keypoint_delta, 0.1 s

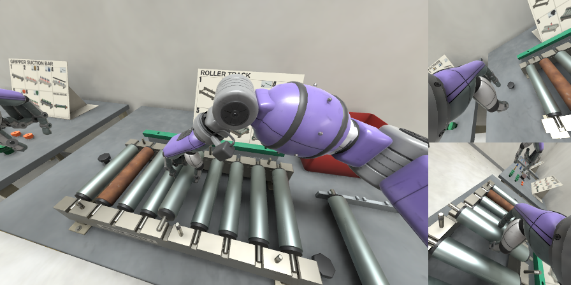R -72 288 228, 0 100 0, -98 0 22, 21, tips 21 20 125, 20 68 126, 7 45 63, -10 43 56. L -404 191 256, 0 100 0, 0 0 -100, 26, tips 15 -18 124, 15 -76 125, 7 -43 74, -10 -40 66. Base. Head 0 39. Camera 1202, 0 63 78, 100 0 0

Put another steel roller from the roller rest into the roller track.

R500500501485501504515501497t502529491i500471489m500500500r500500500 L500500500500501495500501504t500500500m500500500r500500499 B500500500
